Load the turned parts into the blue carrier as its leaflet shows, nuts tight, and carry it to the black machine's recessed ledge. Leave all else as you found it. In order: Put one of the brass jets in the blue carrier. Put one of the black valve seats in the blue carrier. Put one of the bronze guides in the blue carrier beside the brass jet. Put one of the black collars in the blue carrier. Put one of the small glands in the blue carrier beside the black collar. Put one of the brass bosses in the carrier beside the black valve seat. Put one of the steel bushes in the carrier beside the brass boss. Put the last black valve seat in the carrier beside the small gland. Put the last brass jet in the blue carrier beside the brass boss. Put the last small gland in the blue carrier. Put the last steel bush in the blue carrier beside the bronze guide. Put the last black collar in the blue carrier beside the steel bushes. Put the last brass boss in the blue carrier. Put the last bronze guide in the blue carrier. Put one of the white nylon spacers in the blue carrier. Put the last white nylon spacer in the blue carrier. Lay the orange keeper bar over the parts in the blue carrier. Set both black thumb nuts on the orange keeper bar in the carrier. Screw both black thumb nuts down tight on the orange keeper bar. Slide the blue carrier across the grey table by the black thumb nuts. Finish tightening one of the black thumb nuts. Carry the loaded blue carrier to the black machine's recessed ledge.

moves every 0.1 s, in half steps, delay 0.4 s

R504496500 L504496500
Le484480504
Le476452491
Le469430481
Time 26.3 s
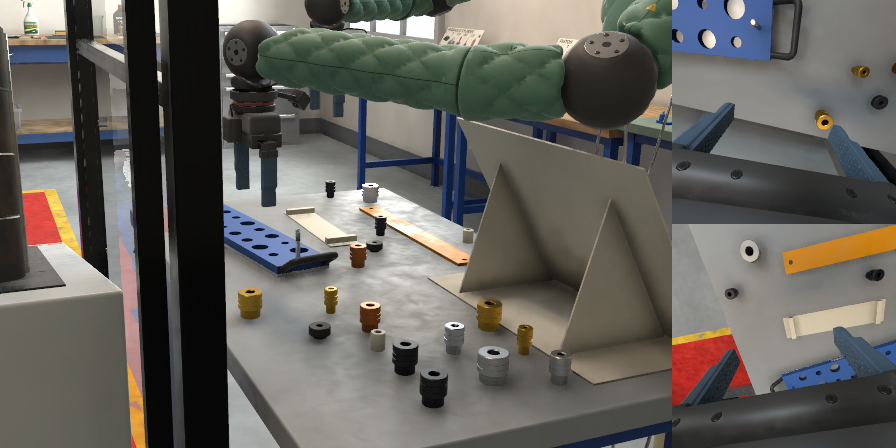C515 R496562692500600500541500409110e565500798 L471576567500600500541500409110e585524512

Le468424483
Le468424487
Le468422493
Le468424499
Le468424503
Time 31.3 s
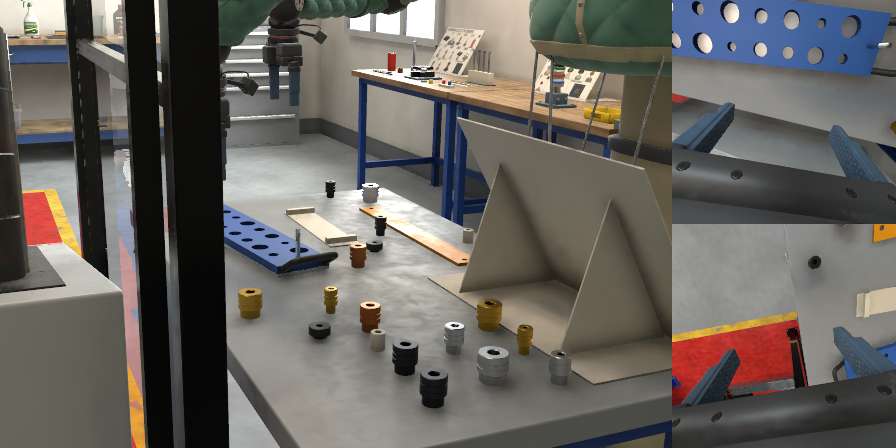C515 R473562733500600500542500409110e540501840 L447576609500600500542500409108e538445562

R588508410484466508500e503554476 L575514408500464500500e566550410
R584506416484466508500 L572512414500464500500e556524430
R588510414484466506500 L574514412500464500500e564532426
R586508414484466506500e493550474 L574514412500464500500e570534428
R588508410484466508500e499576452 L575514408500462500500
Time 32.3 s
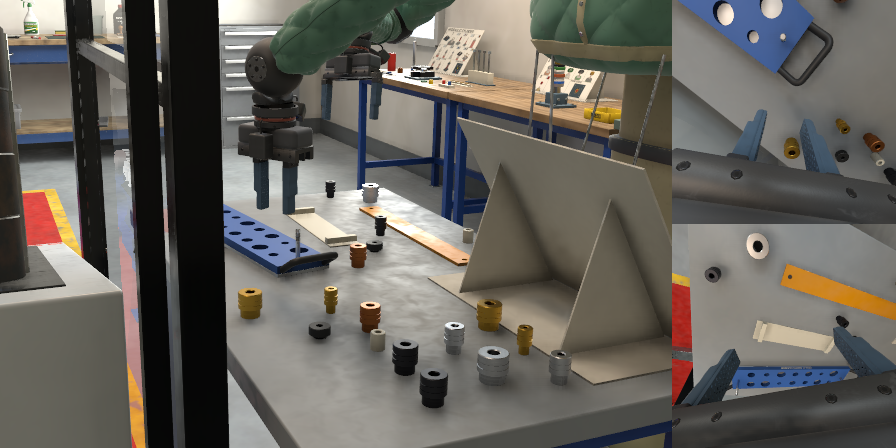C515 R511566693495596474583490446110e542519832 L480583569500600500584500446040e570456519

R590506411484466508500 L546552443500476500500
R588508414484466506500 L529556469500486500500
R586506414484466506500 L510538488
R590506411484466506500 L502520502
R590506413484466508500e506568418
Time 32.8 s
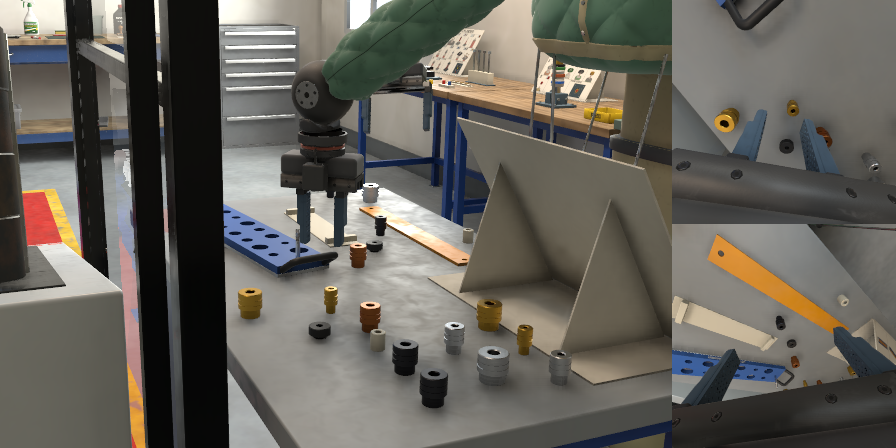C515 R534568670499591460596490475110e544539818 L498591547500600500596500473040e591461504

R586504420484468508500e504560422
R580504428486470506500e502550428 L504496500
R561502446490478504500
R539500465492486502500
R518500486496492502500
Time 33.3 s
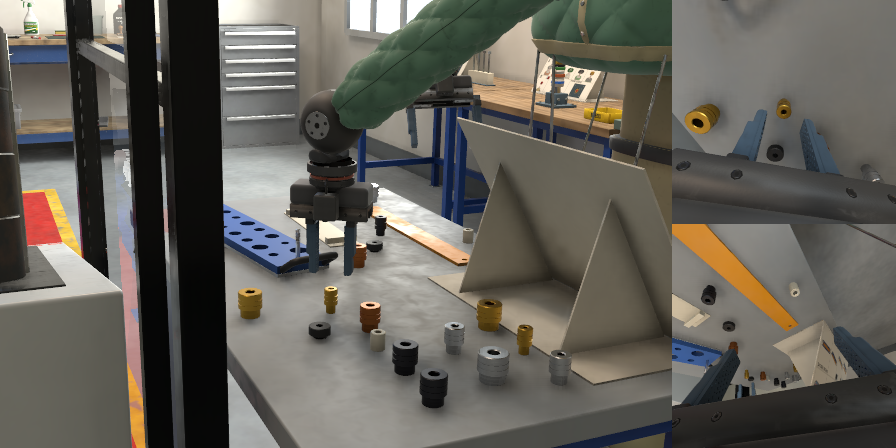C515 R556571648507585448600496506110e546556799 L500599544500600500597500477040e593467504

R506500498 L500496504
hold
hold
hold
hold
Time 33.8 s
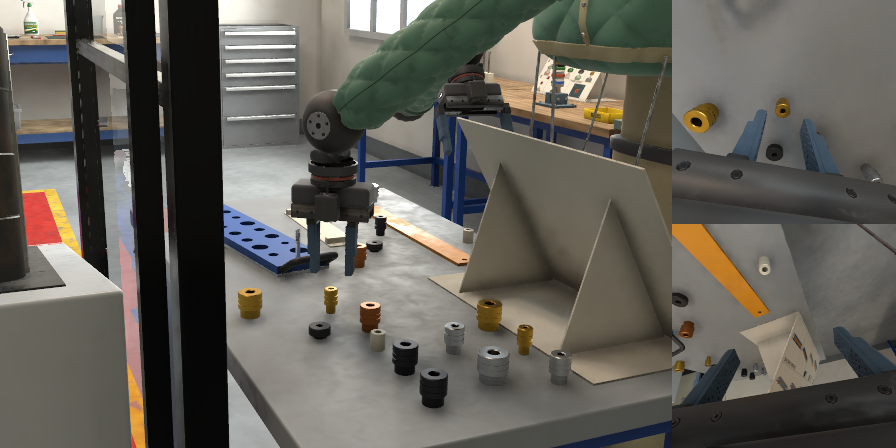C515 R567571637512582444598500521110e548565787 L500599544500600500597500477040e593467503

R502496504 L502496502
L502494504
hold
L502494504
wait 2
L500512502
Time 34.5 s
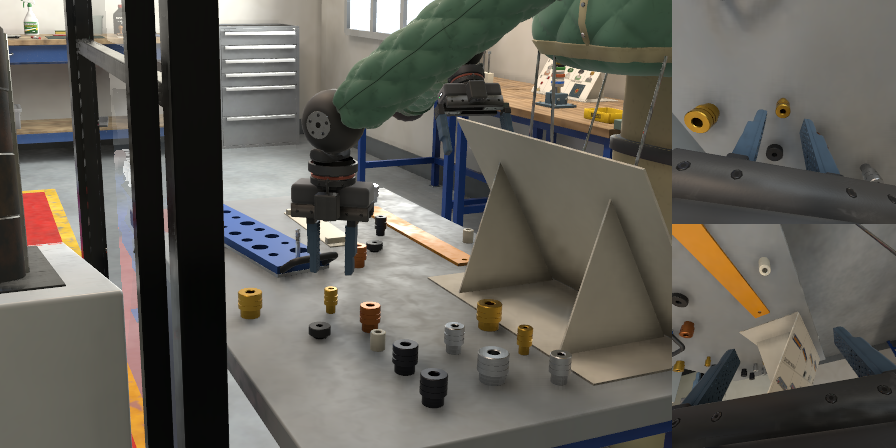C515 R567571637512582444598500521110e548565787 L500598544500600500597500477040e593467503

L500526502
L500540504e473530519
L500542502
L502536502
L504524502
L502512502
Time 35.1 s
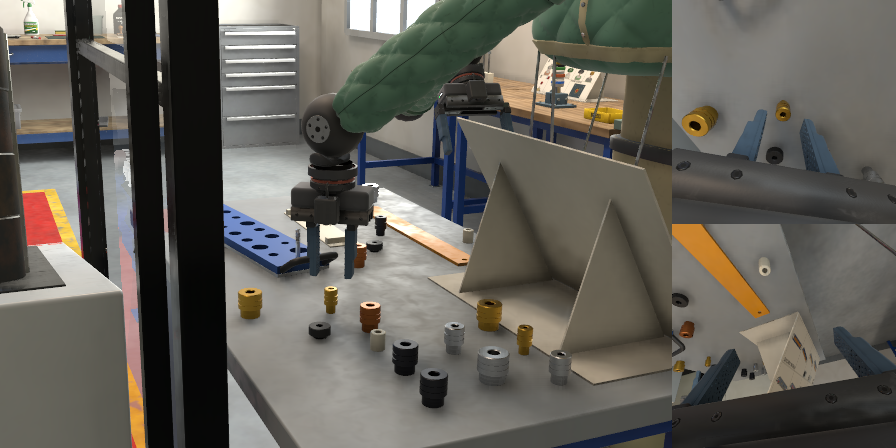C515 R567571637512582444598500521110e548565787 L500601545500600500597500477040e592468504

R502498504 L502506502
L502500502
hold
L502496502500500500472
hold
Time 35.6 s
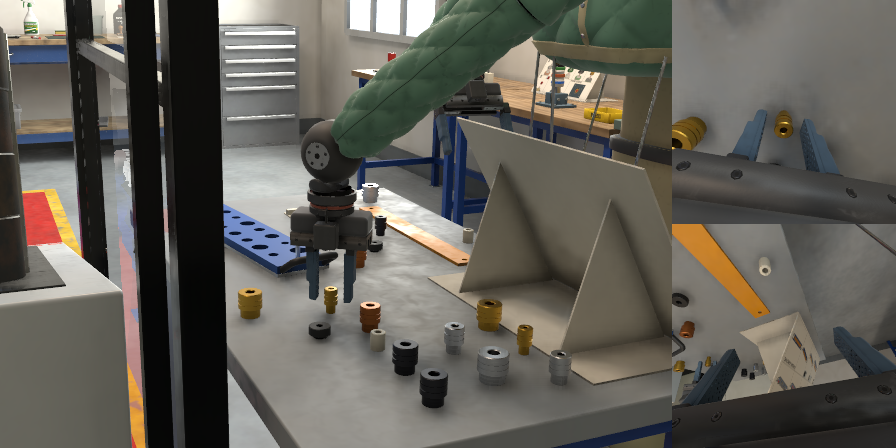C515 R567571637512582444598500521110e548565787 L500609545500600500597500477040e590473506

hold
hold
hold
L502498502
R500498502500500500460 L502494502498500500492
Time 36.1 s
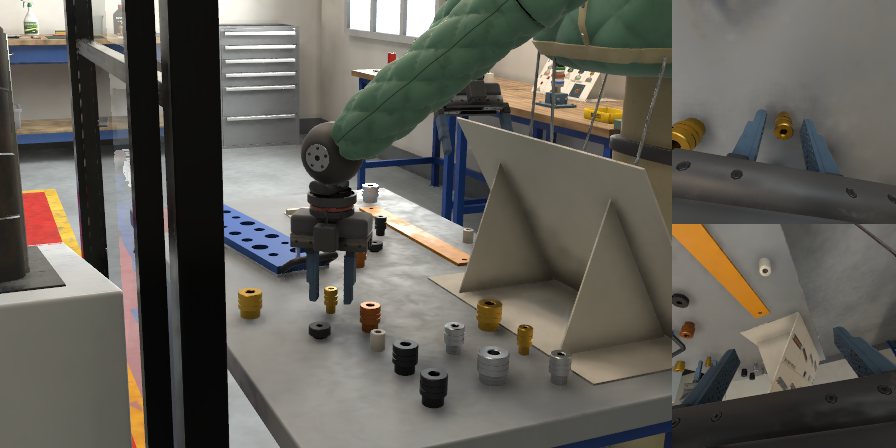C515 R567571638512582444598500521110e548565787 L500610545500600500597500477037e590473506

R486504504506504500460 L502478502
R466512509514510500460 L500454502
R442520514522516499460 L500420504
R427526520528520499460 L496398510e506450492
R417530522534522499477 L487394530e494450500
R417530522534522499500 L474412555e472464515
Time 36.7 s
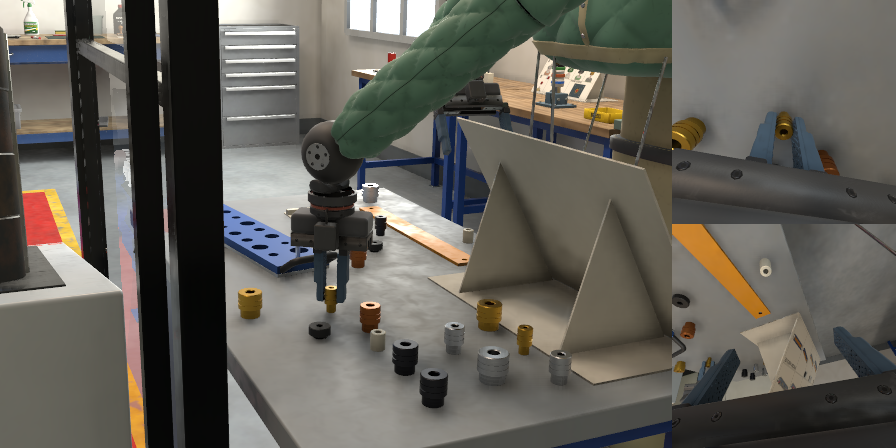C515 R566572638512583445598500520107e547565787 L500609545500600500597500477019e590472506

R413530522534524501500e463490461 L460440583e445484534
R415532524534524501500 L451472597e423502550
R419532522534524501500 L447490606e420512556
R423542522534522499500 L447496606e420518560
R439552520530520499500 L451496603e424518562
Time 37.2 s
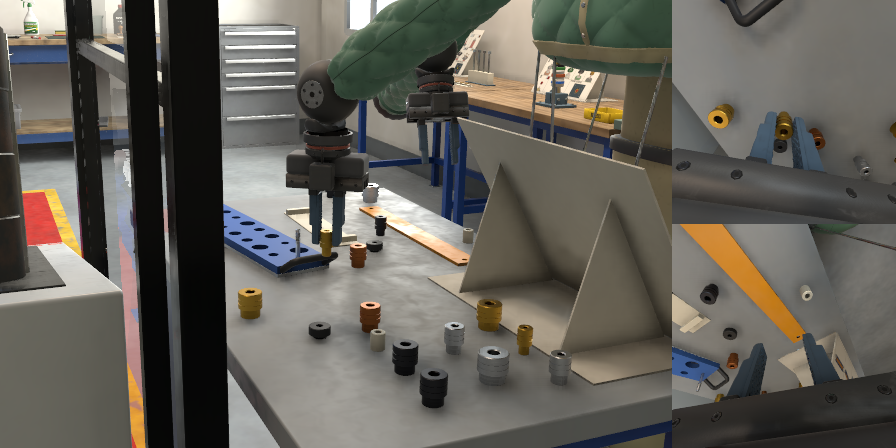C515 R548579642505594466600496503043e540563781 L497587550500600500597500477019e591460504

R450556515524516501500 L449492603e422516568
R474550509514510502500 L451494601e426524570
R492540504 L453498603e430526572
R500518502e500506494 L451496601e430526576
L449496601e430526582
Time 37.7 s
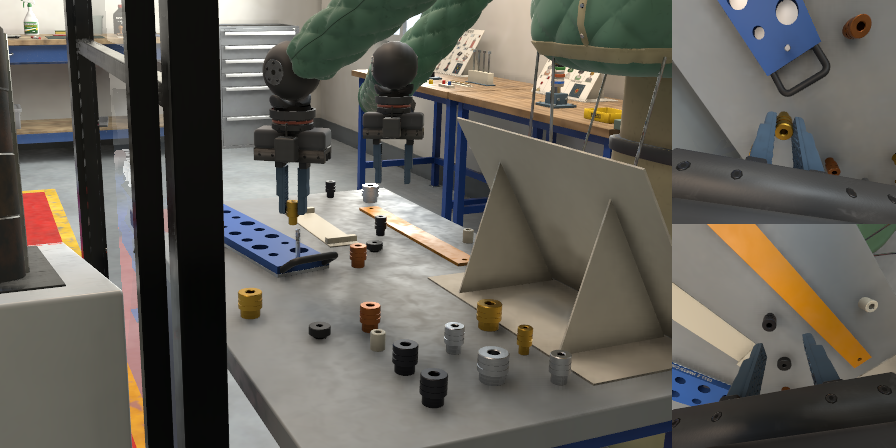C515 R527590647501600494598498482043e533562773 L483584576500600500597499477019e573460517

R502500500 L449500601e432530586
L449494599
L451496599
L453498599502500502500
L453504597
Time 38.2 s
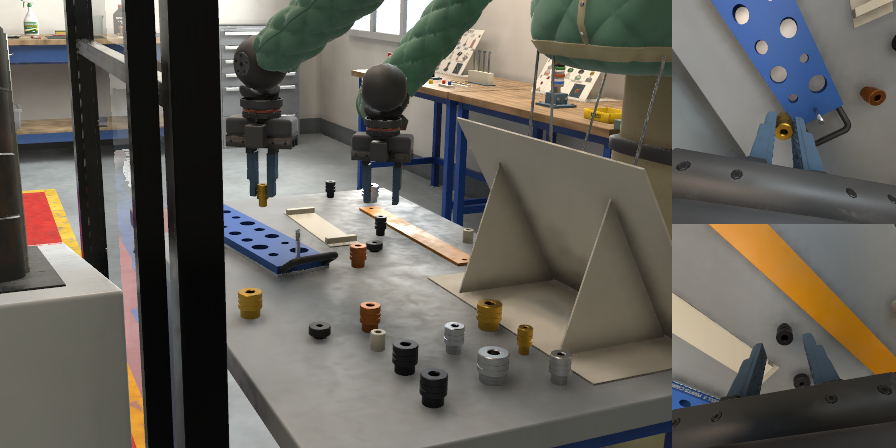C515 R524599648500600500597500477043e534563772 L470584602501600499597499477019e555464534

L453514595
L462542581
L474566557e470566585
L487570530
L496556508
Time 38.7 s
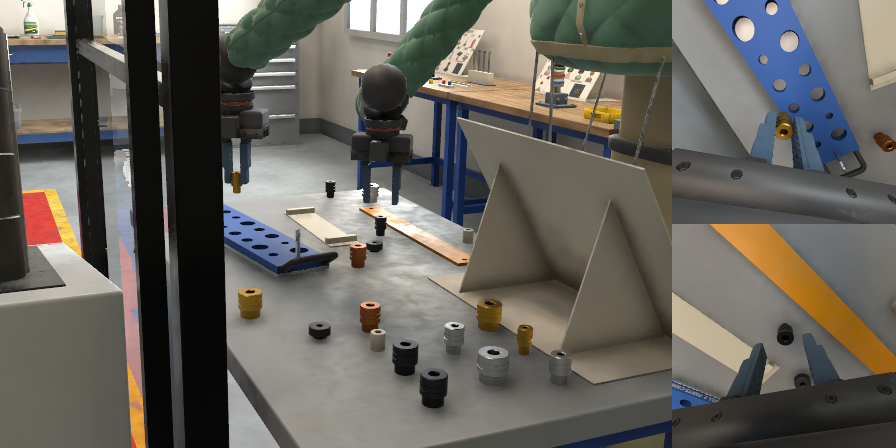C515 R523598648500600500597500477043e534562772 L456584627500600500597500477019e542469555

L502538498
L504524498
L504510500
hold
hold
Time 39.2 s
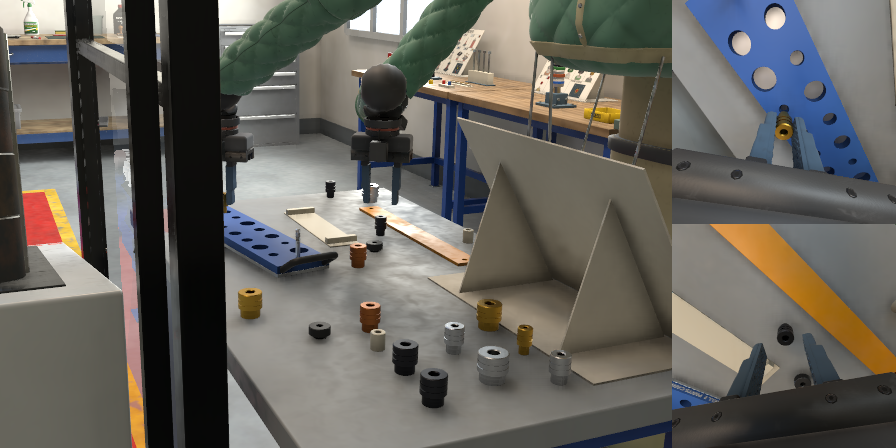C515 R523598648500600500597500477043e533563771 L449599640500600500597500477019e536481571

hold
hold
hold
R504498498 L504496496
R504496496 L504496496
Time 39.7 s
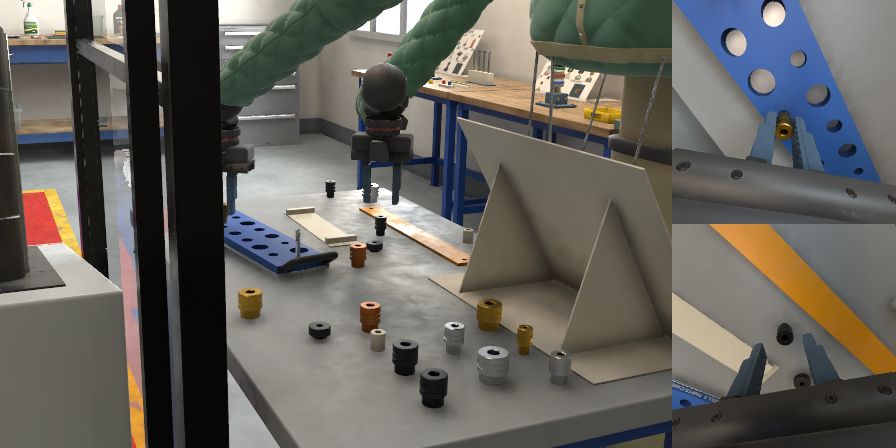C515 R523598648500600500597500477043e534563772 L449602640500600500597500477019e536483572

R504496496 L504496496
hold
hold
hold
L502498500
L502500500
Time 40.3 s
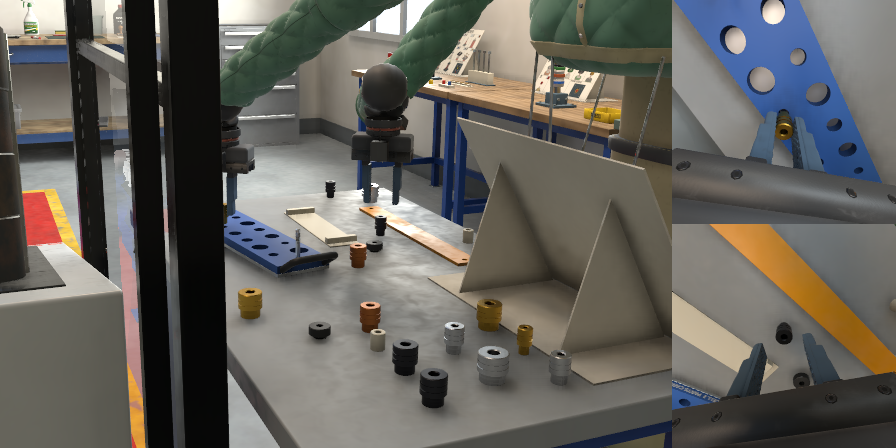C515 R523598647500600500597500477043e534563771 L449603640500600500597500477019e536483572

L504504498
L504506498
L504510498
L502512500
L502514500
L504512500
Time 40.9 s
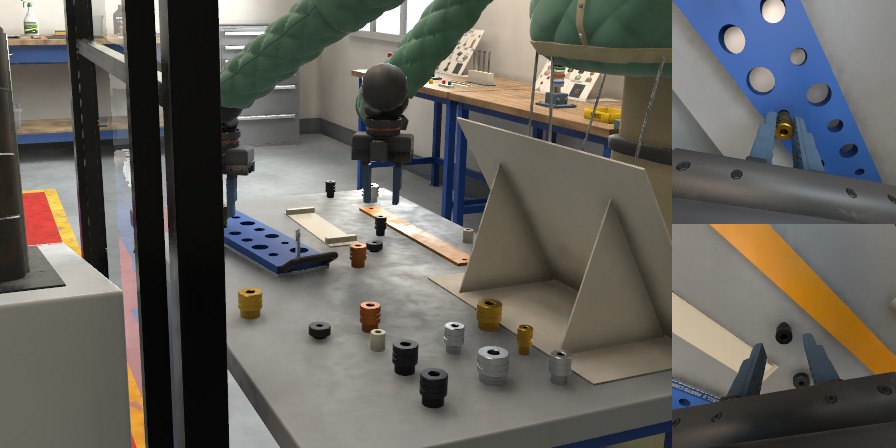C515 R523598647500600500597500477043e534563771 L449604640500600500597500477019e536484572

L504506500
hold
hold
hold
L502498500500500500511
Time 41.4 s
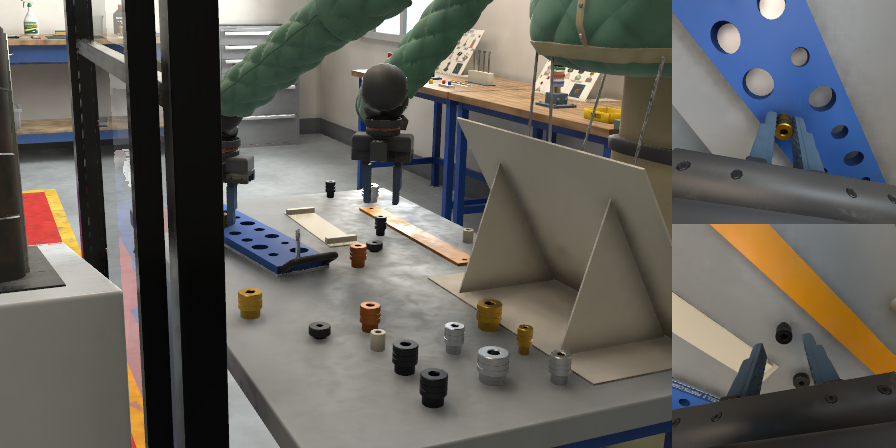C515 R523598647500600500597500477043e534563771 L449608640500600500597500477019e536487573

hold
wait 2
R502500498 L504492498
R504512498 L504474498
R504524498 L504452496500500500522
R504536500 L508424488
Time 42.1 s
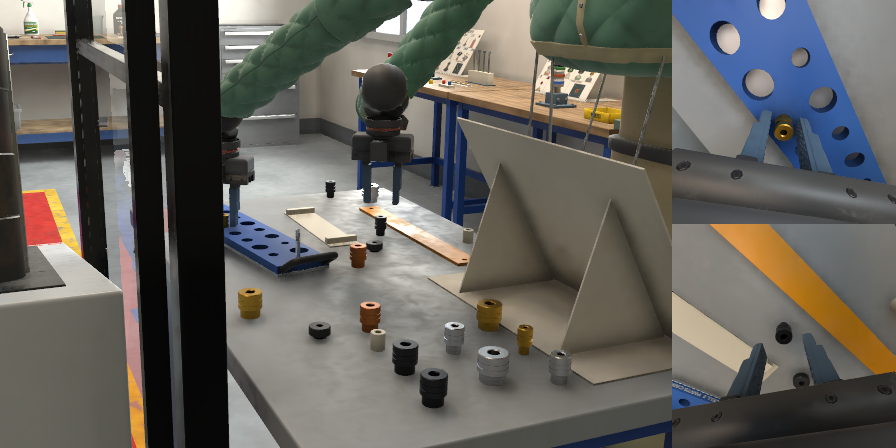C515 R523598647500600500597500477043e534563771 L449608640500600500597500477030e536487573

R502542500 L517408474
R504536500 L528416445
R502526498 L542442419e530456427
R502514498 L551472403
R502506498500500500469 L553488398
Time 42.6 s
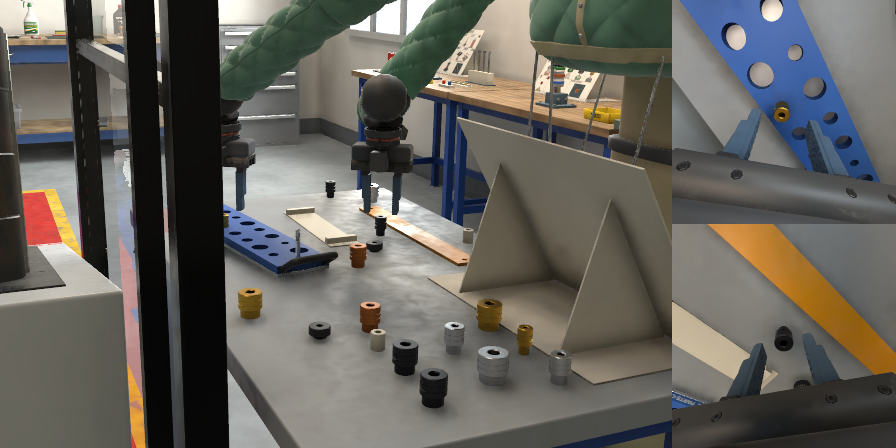C515 R523604647500600500597500477043e535564771 L450597638500600500597500477052e536481570

L553498396
L553498394
L553498400
L555496396e550494435
L555496396
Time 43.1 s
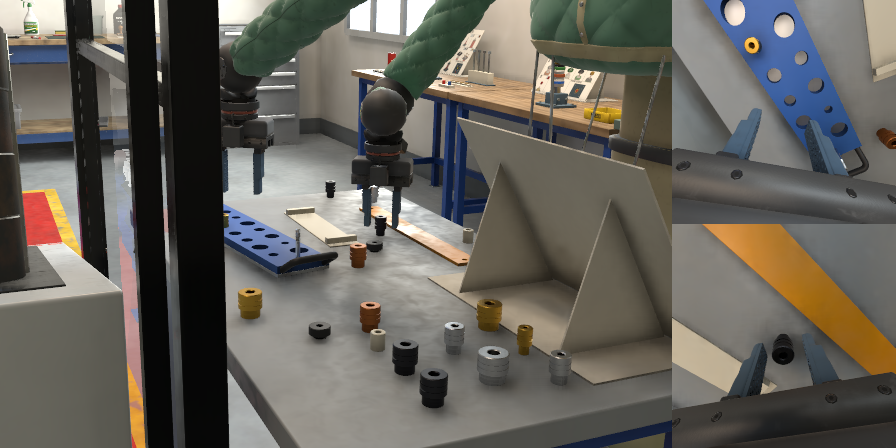C515 R524610647500600500597500477031e537564772 L461587617500600500597500477052e545469549

L555496396
L555500394
L553498398e557498446
L553498394
R502494500 L553496398
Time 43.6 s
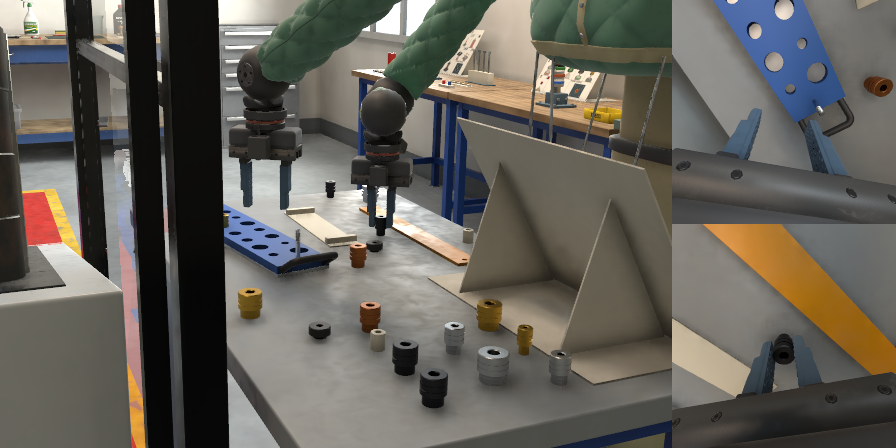C515 R523610647500600500597500477022e537564772 L474587591500600500597500477052e560465529

R502478502 L553496398
R502456502 L553496400e559500458
R500426500 L551498399e561498460
R494404494 L553498398e561502462
R481400481e439474460 L555500398e561506464
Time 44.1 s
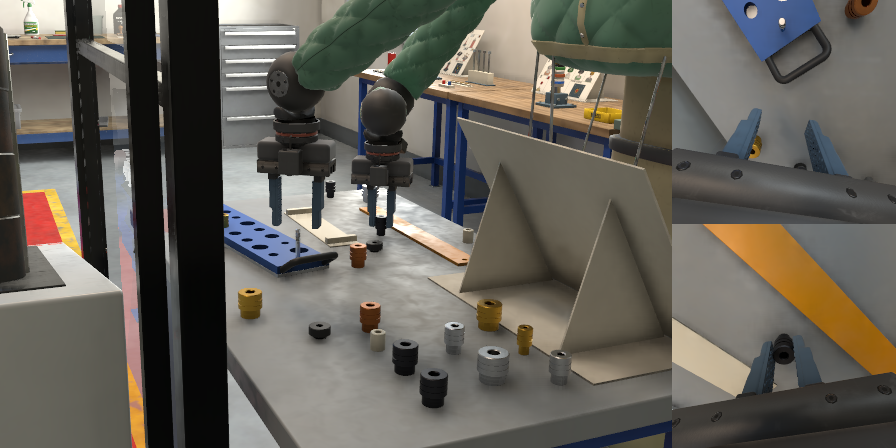C515 R524609647500600500597500477022e537565772 L488587564500600500597500477052e578462513

R463412461e403438451 L551494401e559502468
R442440442e396430437 L551496399e559502470
R430470432e426456426 L551498403e567522470
R424486424 L551496401e577534470
R424492424 L555496400e567526476
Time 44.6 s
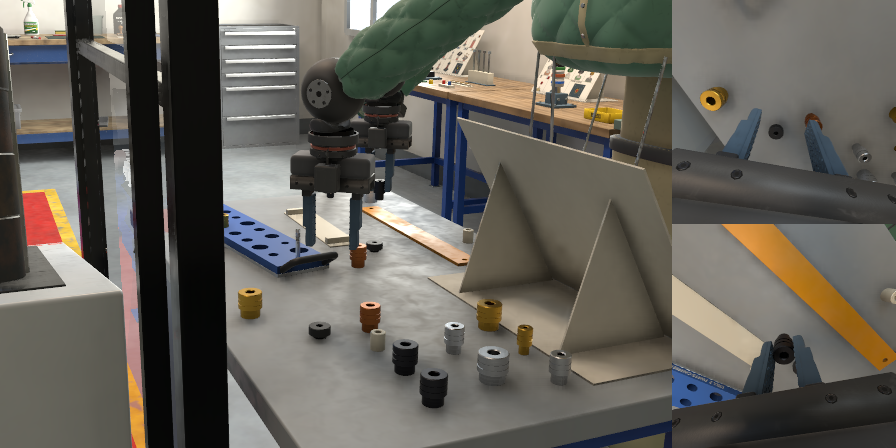C515 R521589644500600500597500477022e530561769 L501587538500600500597500477052e597460501

R426496424 L553498402
R422496424 L553504402
R424498426 L544528419
R420498424 L534544433
R422508426 L519546465
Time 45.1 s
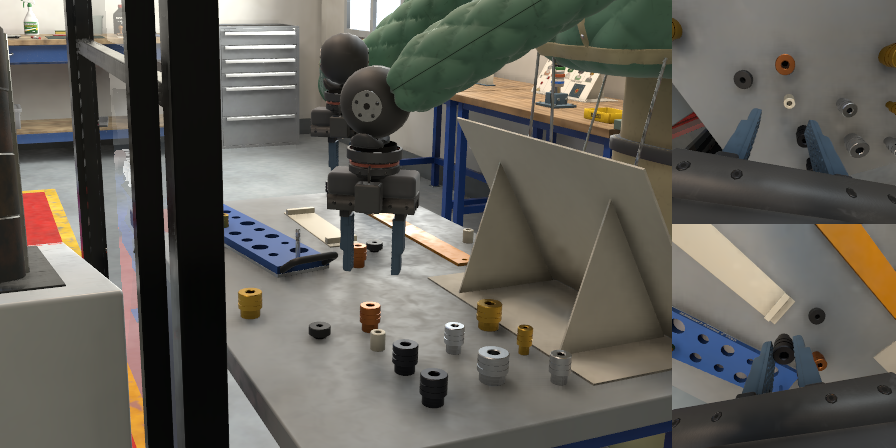C515 R503584625501600500597499477022e513551751 L515587511500600501597500477052e618463492

R428520430 L508534488
R444544444 L502516500
R461566461
R479568481
R492554494
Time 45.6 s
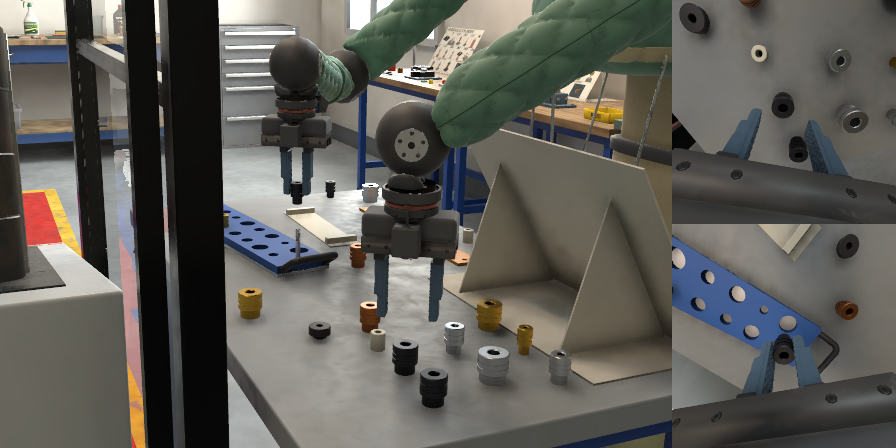C515 R483585605501600501597499477022e507546730 L523597495500600501597500477052e628467490

R500538504
R502528504
R502514502
R500504502
hold
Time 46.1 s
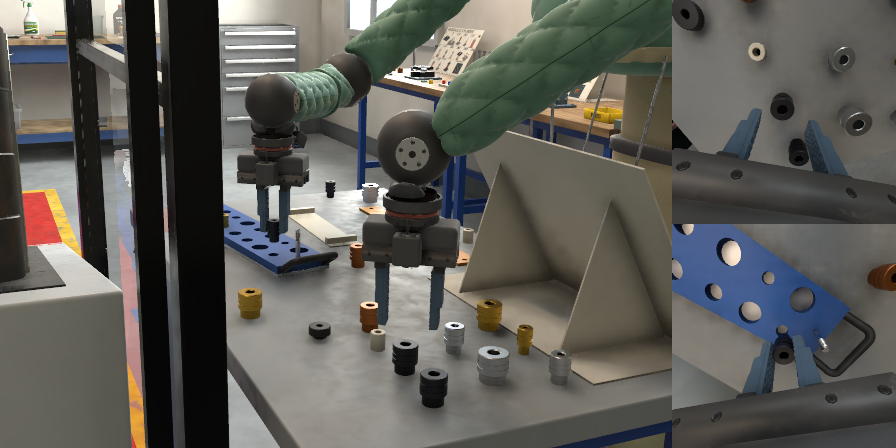C515 R476600597501600500597499477022e508547720 L524598494500600500597500477052e628468490

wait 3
L500496506
R500496506 L500496508
Le474502507
hold
hold
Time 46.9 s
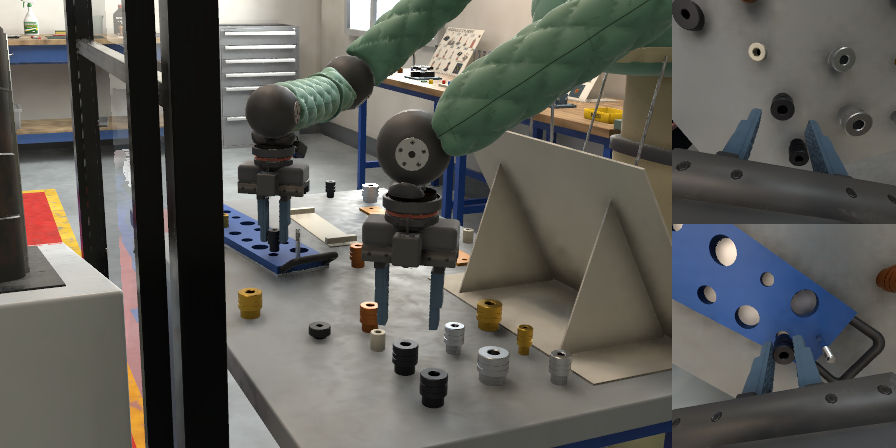C515 R476603597500600500597500477022e509548720 L523598494500600500597500477052e627468490

hold
R500498502
R498500502
R500502502
R500504502
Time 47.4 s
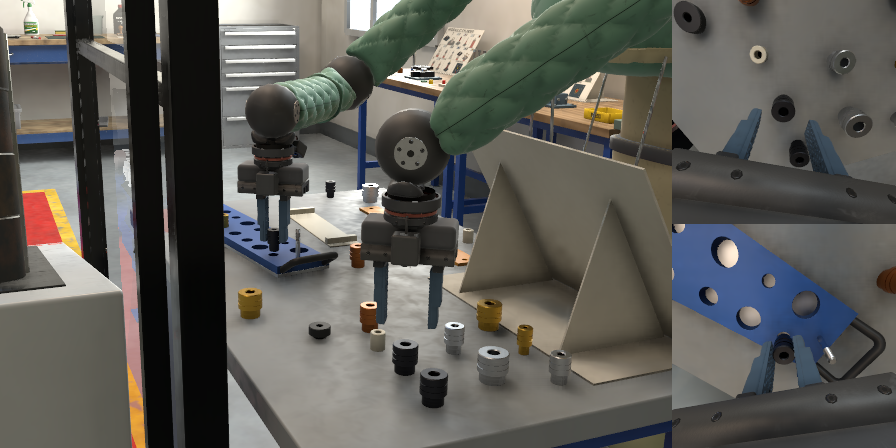C515 R476603597500600500597500477022e509548720 L523598495500600500597500477052e626467490

R502510502
R502514502
R502514502
R500512504
hold
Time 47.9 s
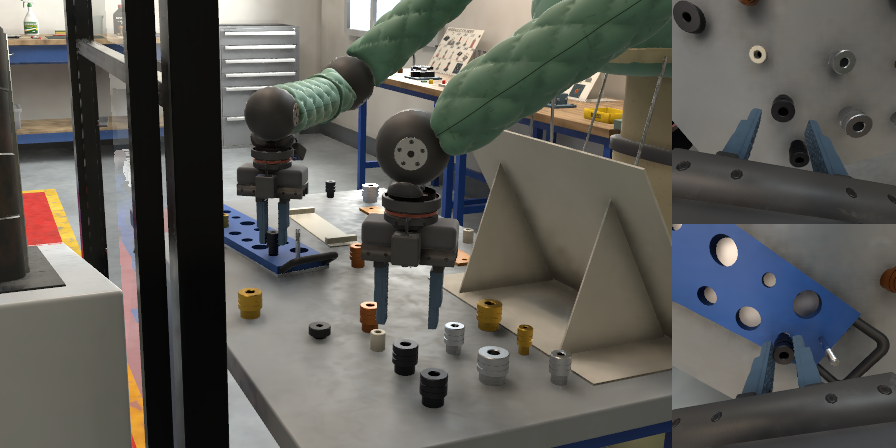C515 R475604597500600500597500477022e509548720 L523598495500600500597500477052e626467490

hold
hold
R502498502500498500511
hold
hold
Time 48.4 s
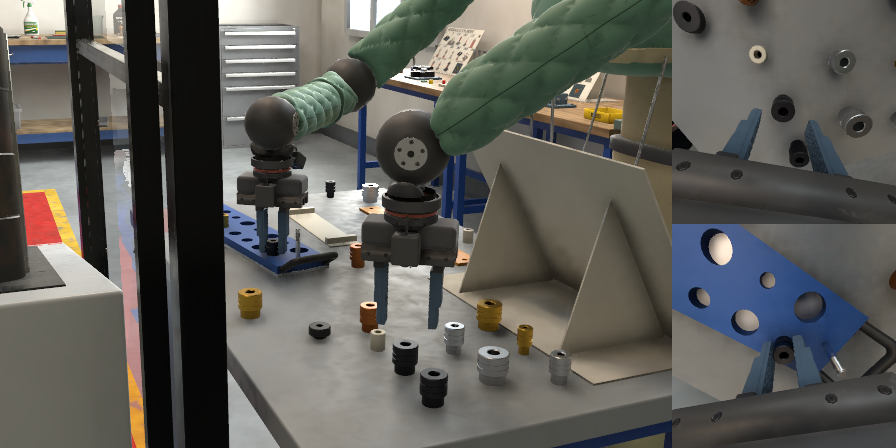C515 R475608597500600500597500477022e510549720 L523598495500600500597500477052e626467490

hold
R502492502
R502474502
R502450504500500500516
R516420504
R536406505e482478495 L502494504
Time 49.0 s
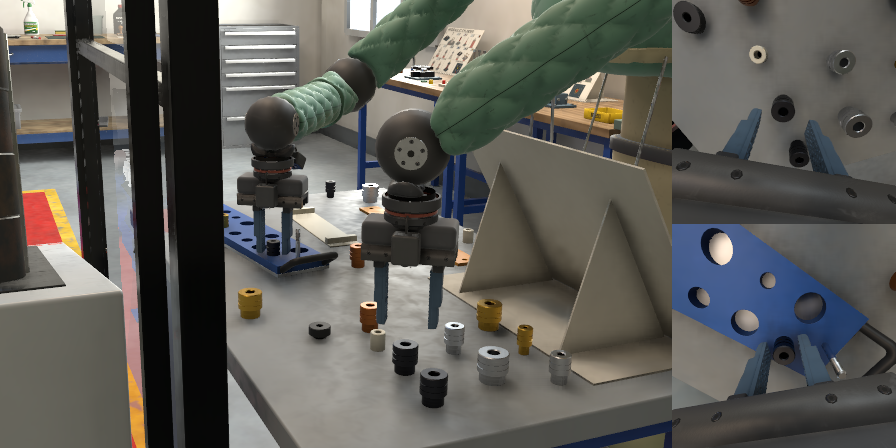C515 R475608597500600500598500478033e510549720 L523598495500600500597500477052e626467490

R568418506
R596448507
R616480507
R618500507
R606526507
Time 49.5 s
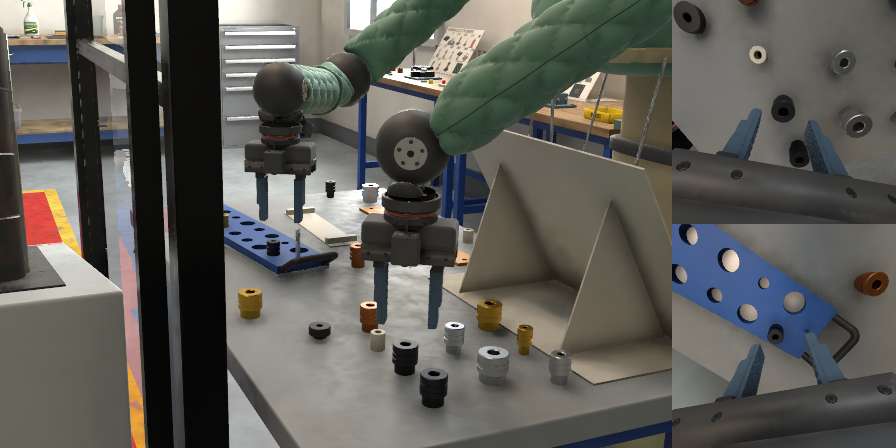C515 R480591598500600500598500478049e508546721 L523598495500600500597500477052e626467490

R582546506
R550550507
R522540503
R504522504
hold
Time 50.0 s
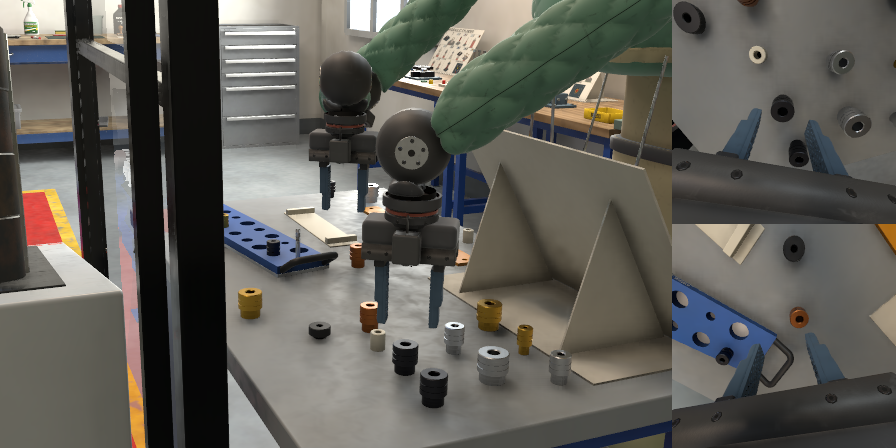C515 R507591599500600500598500478049e513553724 L523598495500600500597500477052e626467490

hold
hold
R502510502
R502524502
R502538502
R500540502
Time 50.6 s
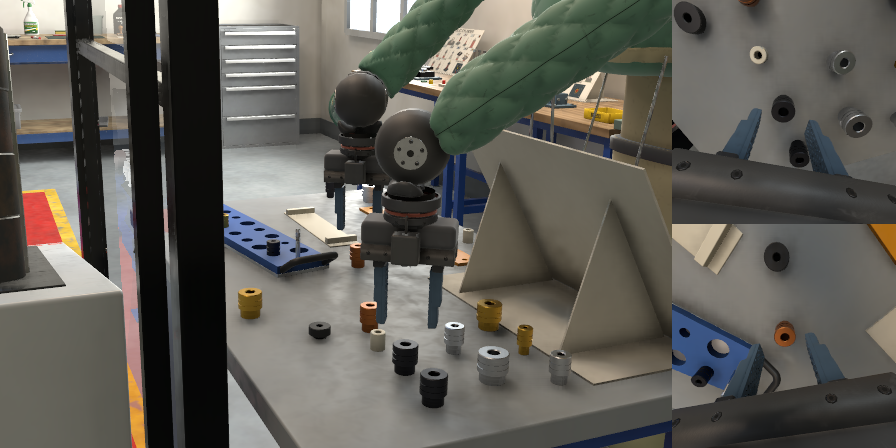C515 R511598599500600500598500478049e517557725 L523598495500600500597500477052e626467490

R500536502
R502526502
R502514502
R502506502
hold
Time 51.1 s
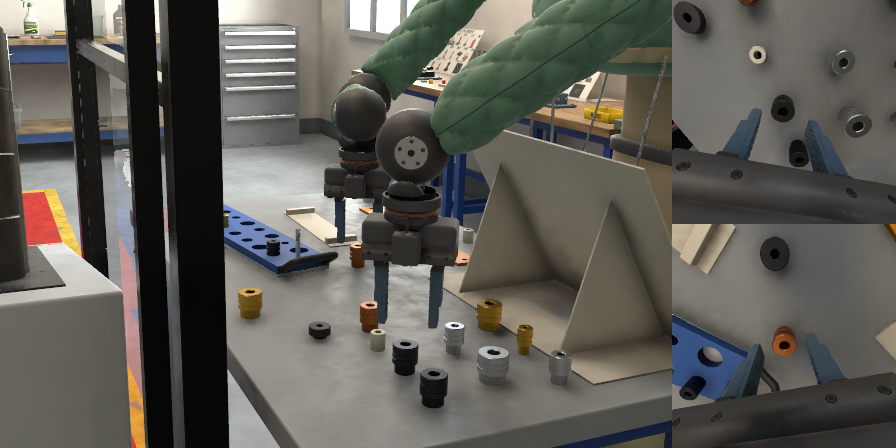C515 R511605599500600500598500478049e519558726 L523598495500600500597500477052e626467490

hold
R500496502500500502467
hold
hold
hold
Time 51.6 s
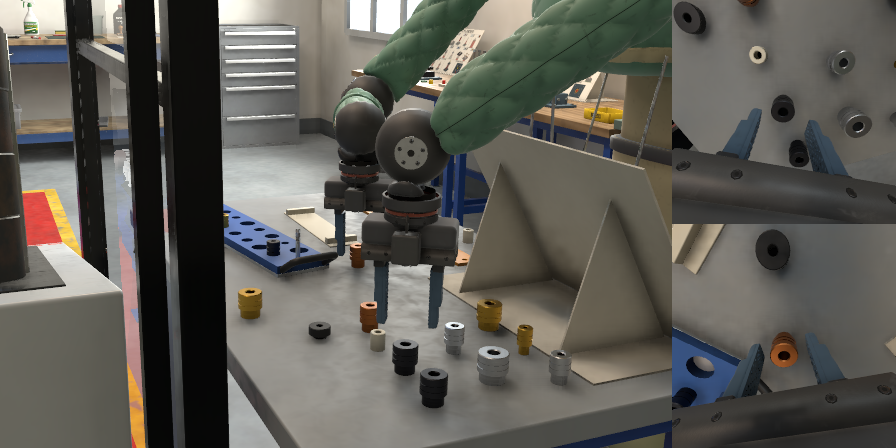C515 R511610599500600500598500478049e521559726 L523598495500600500597500477052e626467490

R502494504
R502476504
R500452502
R498418502e474476487
R492398508
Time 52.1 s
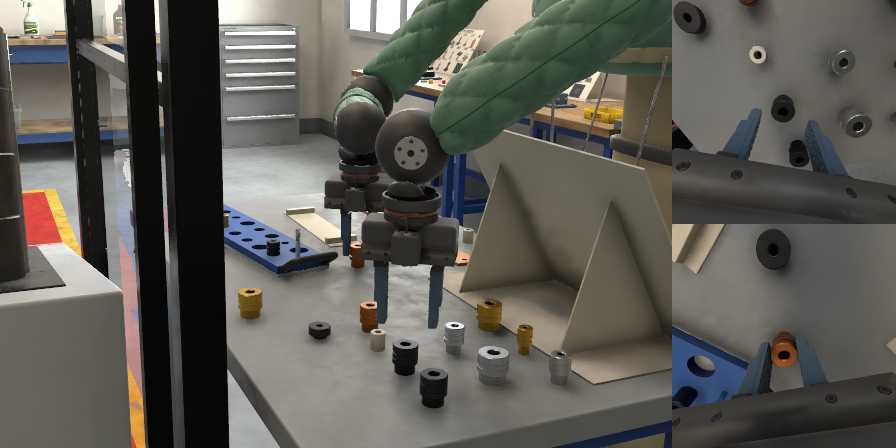C515 R511609599500600500598500478028e520559725 L523598495500600500597500477052e626467490

R469394521
R443412534
R419444546
R407474555
R400490561
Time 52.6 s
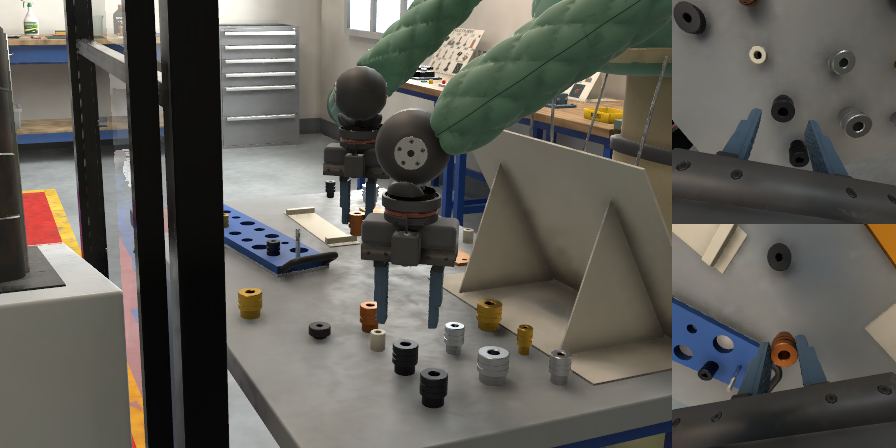C515 R510592600499600500598501478028e516556725 L523598495500600500597500477052e626467490

R400494561
R398496559 L502496502
R400498557
R400502557
R406512557
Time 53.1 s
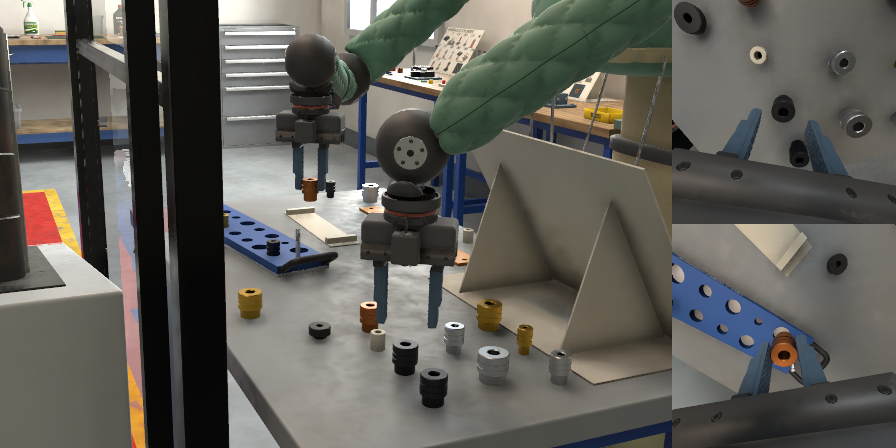C515 R488583612500600500598500478028e508547735 L523598495500600500597500477052e626467490

R419540550
R441564538
R467570523
R486560510
R500540502
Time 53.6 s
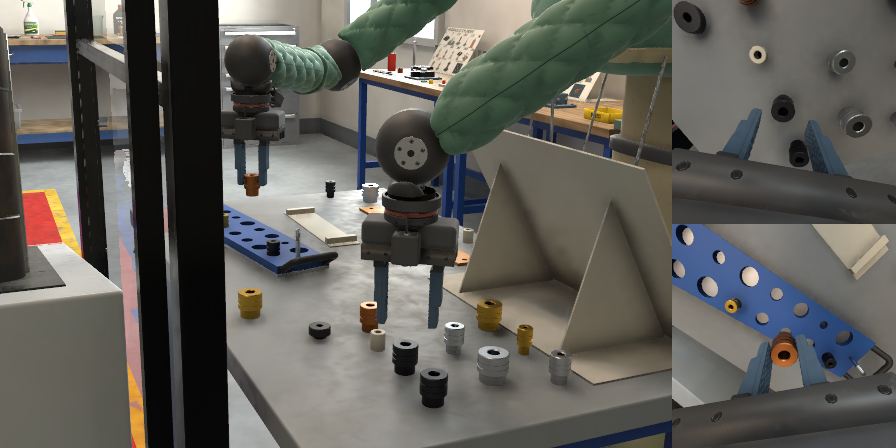C515 R462586626500600500598500478028e503541745 L523598495500600500597500477052e626467490

R502528502
R502512502
hold
hold
R502498504
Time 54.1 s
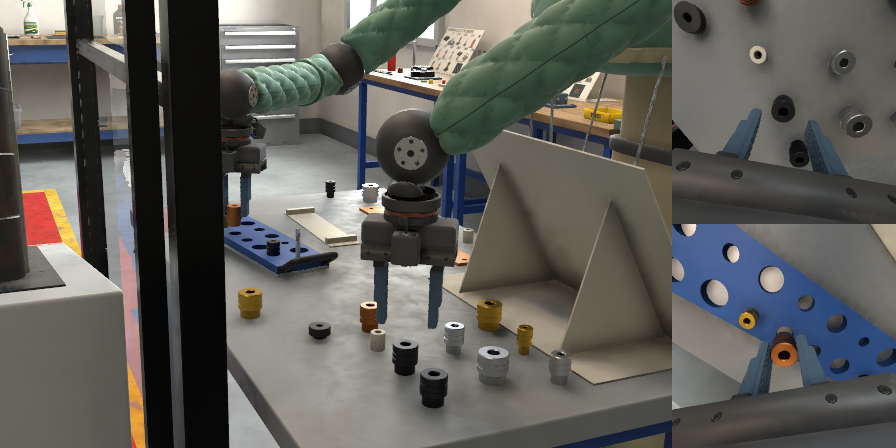C515 R455601629500600500598500478028e505543746 L523598495500600500597500477052e626467490

R502500502
R502504502
R502506502
R502510504
R502512502
R500514502
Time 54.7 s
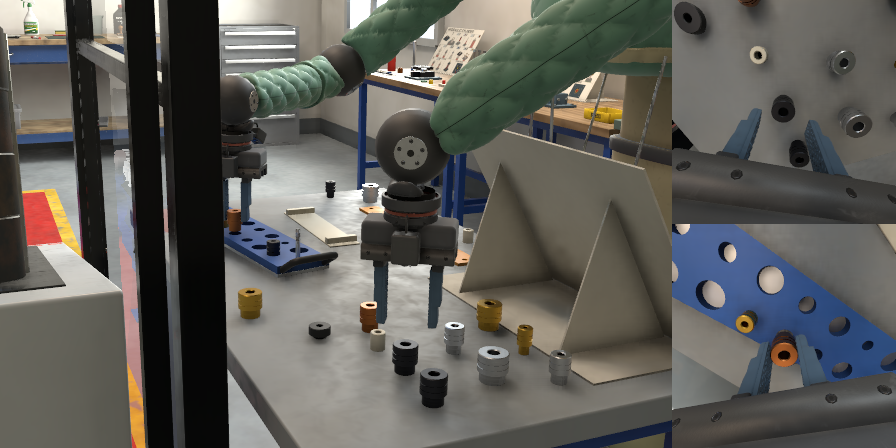C515 R455603629500600500598500478028e506544746 L523598495500600500597500477052e626467490

R500512502
R502506502
R502500502
hold
hold
